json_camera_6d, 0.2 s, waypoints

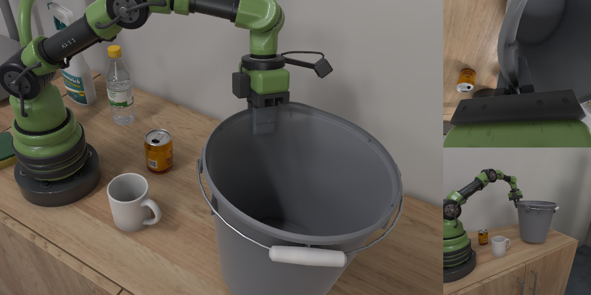R 69 -40 653, 3 90 44, 29 41 -86, 9. Camera 651, 6 -75 -66
{"arm": {"position": [0.069, -0.040, 0.653], "rotation": [0.956, -0.151, 0.253, 0.294, 0.415, -0.861], "gripper": 0.009}}

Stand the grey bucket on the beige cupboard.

{"arm": {"position": [0.058, -0.048, 0.656], "rotation": [0.945, -0.171, 0.280, 0.326, 0.387, -0.863], "gripper": 0.000}}
